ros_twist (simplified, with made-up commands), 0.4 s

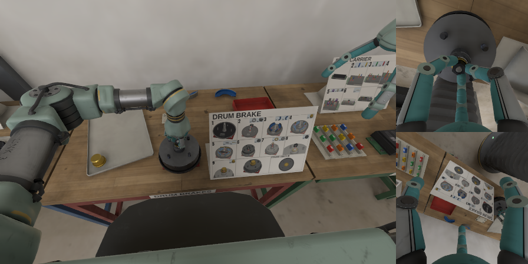R 362 -408 457, 0 0 -100, 0 100 0, 142, tips 0 -82 147, 71 41 147, -71 41 147. L 469 32 145, -1 1 -100, 72 -70 -1, 16, tips 0 13 144, 26 -2 147, -7 -5 143. Base. Head -5 52. Camera 100 -11 681, 61 -5 -79, -9 -100 0

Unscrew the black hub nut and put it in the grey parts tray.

right_twist: {linear: {x: 0.001, y: 0.000, z: 0.000}, angular: {x: 0.00, y: 0.00, z: 0.00}}
right_gripper: {position: 0.142}
right_thumb: {thumb_x: 0.000, thumb_y: 0.000, thumb_z: 0.000}
right_index: {index_x: 0.000, index_y: 0.000, index_z: 0.000}
right_middle: {middle_x: 0.000, middle_y: 0.000, middle_z: 0.000}
left_twist: {linear: {x: 0.001, y: -0.008, z: -0.001}, angular: {x: 0.00, y: 0.00, z: 1.35}}
left_gripper: {position: 0.001}
left_thumb: {thumb_x: 0.000, thumb_y: 0.000, thumb_z: 0.000}
left_index: {index_x: -0.004, index_y: -0.002, index_z: 0.001}
left_middle: {middle_x: -0.004, middle_y: -0.006, middle_z: 0.007}
cmd_vel: {linear: {x: 0.000, y: 0.000}, angular: {z: 0.000}}
head: {pan: 0.00, tilt: 0.00}
